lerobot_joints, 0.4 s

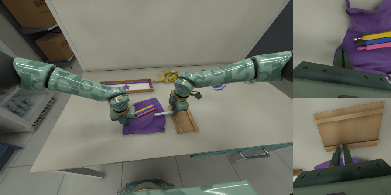R joints 110 38 -125 107 -110 71 -48, 467 -197 834, 0 0 -100, -100 -9 0, 12. L joints 109 17 -127 106 -108 64 -111, 431 78 813, 0 0 -100, 0 -100 0, 4. Torso joints 277. Base. Head -6 49. Camera 169 -8 1309, 66 -6 -75, -10 -100 0
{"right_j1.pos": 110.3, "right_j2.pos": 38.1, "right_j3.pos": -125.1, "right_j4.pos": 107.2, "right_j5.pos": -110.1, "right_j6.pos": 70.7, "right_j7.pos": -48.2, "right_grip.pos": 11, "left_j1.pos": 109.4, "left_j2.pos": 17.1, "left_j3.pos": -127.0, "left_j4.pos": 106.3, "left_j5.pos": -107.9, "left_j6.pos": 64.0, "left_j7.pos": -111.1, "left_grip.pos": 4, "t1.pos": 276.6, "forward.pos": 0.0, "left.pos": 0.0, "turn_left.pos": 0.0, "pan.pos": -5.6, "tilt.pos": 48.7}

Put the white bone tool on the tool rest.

{"right_j1.pos": 110.7, "right_j2.pos": 39.4, "right_j3.pos": -125.6, "right_j4.pos": 106.9, "right_j5.pos": -109.7, "right_j6.pos": 70.7, "right_j7.pos": -50.0, "right_grip.pos": 0, "left_j1.pos": 109.0, "left_j2.pos": 17.1, "left_j3.pos": -127.3, "left_j4.pos": 106.0, "left_j5.pos": -108.1, "left_j6.pos": 63.7, "left_j7.pos": -111.0, "left_grip.pos": 6, "t1.pos": 276.3, "forward.pos": 0.0, "left.pos": 0.1, "turn_left.pos": 0.0, "pan.pos": -5.5, "tilt.pos": 48.7}
